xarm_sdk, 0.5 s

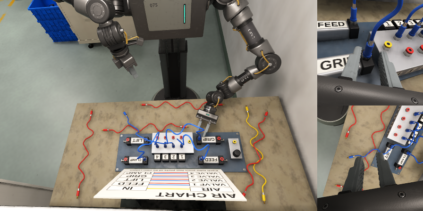R 433 -152 422, 5 16 -99, 79 59 14, 22. L 580 158 80, 84 -37 -40, -40 -91 0, 30. Base. Camera 948 52 1048, -49 -12 -87, -5 99 -11
right.set_servo_cartesian([433.1, -152.3, 421.5, 172.1, -5.9, 127.6])
right.set_gripper_position(172)
left.set_servo_cartesian([579.9, 158.2, 80.2, 179.9, -66.2, -23.7])
left.set_gripper_position(231)
base.move(0.0, 0.0, 0.0)

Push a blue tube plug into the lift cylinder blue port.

right.set_servo_cartesian([445.4, -201.8, 326.6, 182.8, -3.2, 98.8])
left.set_servo_cartesian([514.1, 159.5, 150.4, 196.7, -67.9, -51.4])
